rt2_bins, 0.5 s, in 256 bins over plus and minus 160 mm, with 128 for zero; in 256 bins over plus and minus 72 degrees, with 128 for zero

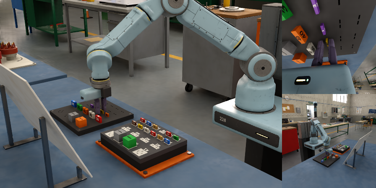R 599 -265 34, 0 0 -100, -100 -1 0, 14. Base. Camera 1204 792 537, -56 -75 -35, -80 60 -2

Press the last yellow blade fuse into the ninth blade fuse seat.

0 128 128 128 128 128 128 255 128 128 128
